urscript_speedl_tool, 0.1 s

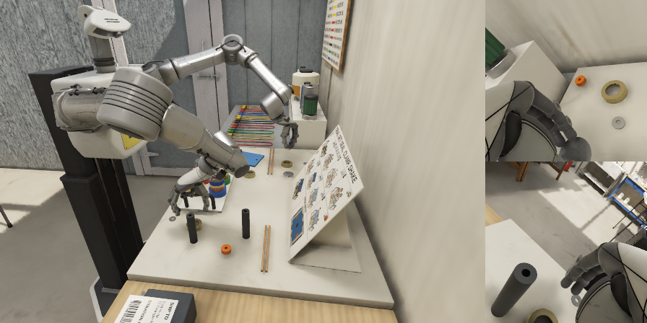R -174 512 667, -1 100 -1, -100 -1 -6, 70, tips 12 8 134, 25 93 135, 7 94 135, -11 44 71. L 205 487 1118, 1 100 0, -76 1 -65, 24, tips 15 -31 134, 25 -70 135, 6 -72 135, -11 -47 61. Base. Camera 583, -1 46 89, 100 2 0

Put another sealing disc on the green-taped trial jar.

speedl(in_tool([-0.002, 0.000, 0.075, 0.01, -0.04, 0.07]), a=5) # right
rq_move(83) # right
set_thumb([0.000, 0.000, 0.000]) # right
set_index([0.000, 0.000, 0.000]) # right
set_middle([0.000, 0.000, 0.000]) # right
set_ring([0.000, 0.000, 0.000]) # right
speedl(in_tool([-0.032, 0.241, -0.048, 0.00, 0.00, 0.03]), a=5) # left
rq_move(232) # left
set_thumb([0.000, 0.000, 0.000]) # left
set_index([0.000, 0.000, 0.000]) # left
set_middle([0.000, 0.000, 0.000]) # left
set_ring([0.000, -0.005, -0.012]) # left
set_base([0.000, 0.000, 0.00])
